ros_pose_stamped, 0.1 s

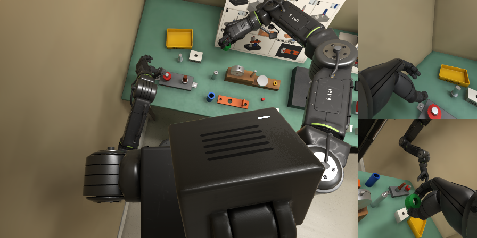R 532 -133 177, -7 35 -93, -38 85 35, 28, tips 14 18 105, 20 60 106, 5 58 105, -9 36 47, -18 35 43. L 472 152 136, 39 -43 -82, -75 -67 0, 41, tips 13 -12 104, 20 -67 105, 5 -66 105, -8 -34 55, -18 -33 50. Base. Camera 119 62 1004, 15 0 -99, -2 -100 0
right_pose: {position: {x: 0.5316, y: -0.1326, z: 0.1768}, orientation: {x: -0.197, y: 0.963, z: 0.184, w: 0.000}}
right_gripper: {position: 0.0283}
right_thumb: {thumb_x: 0.0137, thumb_y: 0.0178, thumb_z: 0.1046}
right_index: {index_x: 0.0201, index_y: 0.0597, index_z: 0.1057}
right_middle: {middle_x: 0.0050, middle_y: 0.0576, middle_z: 0.1050}
right_ring: {ring_x: -0.0087, ring_y: 0.0358, ring_z: 0.0473}
right_little: {little_x: -0.0183, little_y: 0.0352, little_z: 0.0429}
left_pose: {position: {x: 0.4716, y: 0.1516, z: 0.1355}, orientation: {x: 0.870, y: -0.390, z: 0.277, w: 0.122}}
left_gripper: {position: 0.0415}
left_thumb: {thumb_x: 0.0126, thumb_y: -0.0124, thumb_z: 0.1043}
left_index: {index_x: 0.0196, index_y: -0.0667, index_z: 0.1050}
left_middle: {middle_x: 0.0053, middle_y: -0.0663, middle_z: 0.1048}
left_ring: {ring_x: -0.0082, ring_y: -0.0337, ring_z: 0.0551}
left_little: {little_x: -0.0180, little_y: -0.0327, little_z: 0.0497}
base: {forward: 0.0000, left: 0.0000, turn_left: 0.000}

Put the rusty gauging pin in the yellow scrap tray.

right_pose: {position: {x: 0.5542, y: -0.1713, z: 0.1865}, orientation: {x: -0.095, y: 0.970, z: 0.223, w: 0.001}}
right_gripper: {position: 0.0131}
right_thumb: {thumb_x: 0.0157, thumb_y: 0.0318, thumb_z: 0.1011}
right_index: {index_x: 0.0188, index_y: 0.0494, index_z: 0.1034}
right_middle: {middle_x: 0.0044, middle_y: 0.0537, middle_z: 0.1040}
right_ring: {ring_x: -0.0085, ring_y: 0.0353, ring_z: 0.0480}
right_little: {little_x: -0.0178, little_y: 0.0347, little_z: 0.0433}
left_pose: {position: {x: 0.4440, y: 0.0930, z: 0.1245}, orientation: {x: 0.839, y: -0.453, z: 0.266, w: 0.141}}
left_gripper: {position: 0.0418}
left_thumb: {thumb_x: 0.0127, thumb_y: -0.0122, thumb_z: 0.1043}
left_index: {index_x: 0.0196, index_y: -0.0664, index_z: 0.1050}
left_middle: {middle_x: 0.0054, middle_y: -0.0665, middle_z: 0.1048}
left_ring: {ring_x: -0.0082, ring_y: -0.0338, ring_z: 0.0551}
left_little: {little_x: -0.0178, little_y: -0.0327, little_z: 0.0496}
base: {forward: -0.0001, left: -0.0001, turn_left: 0.000}
